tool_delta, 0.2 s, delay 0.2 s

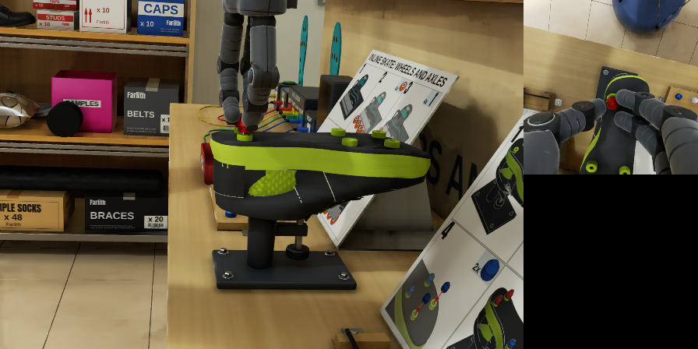R -8 136 809, -1 100 0, -28 0 96, 11, tips 0 -17 176, 15 16 178, -15 16 178. Base. Camera 359, 2 26 97, 100 -7 0

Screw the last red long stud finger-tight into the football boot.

R497501499501500409501t500500500i500500500m500500500 B500500500
